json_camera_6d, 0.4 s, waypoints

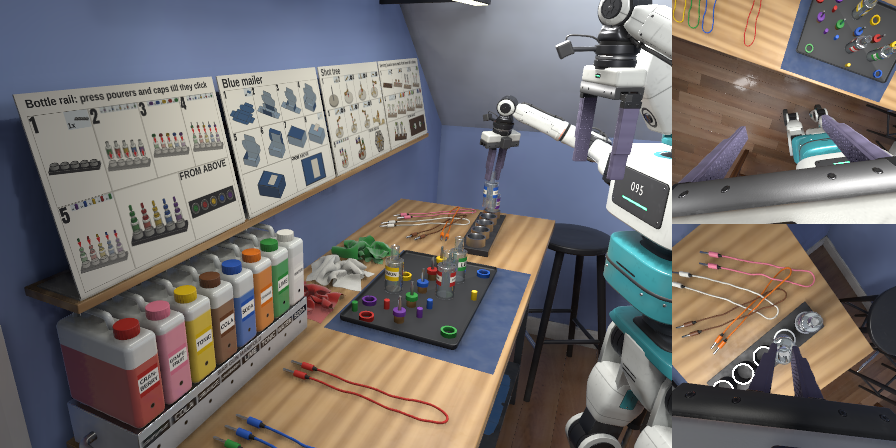R 564 -172 1842, -5 87 49, 96 -10 27, 24. L 470 -110 921, 0 94 34, 2 -34 94, 128. Base. Camera 1548, 0 -94 -34
{"right": {"position": [0.564, -0.172, 1.842], "rotation": [-0.287, -0.480, 0.829, 0.957, -0.102, 0.273], "gripper": 0.024}, "left": {"position": [0.470, -0.110, 0.921], "rotation": [-1.000, -0.007, 0.019, 0.020, -0.341, 0.940], "gripper": 0.128}, "base": [0.000, 0.000, 0.000]}

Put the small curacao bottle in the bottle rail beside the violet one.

{"right": {"position": [0.567, -0.154, 1.856], "rotation": [-0.269, -0.488, 0.831, 0.962, -0.096, 0.255], "gripper": 0.013}, "left": {"position": [0.470, -0.109, 0.920], "rotation": [-1.000, -0.007, 0.018, 0.020, -0.341, 0.940], "gripper": 0.128}, "base": [0.000, 0.000, 0.000]}
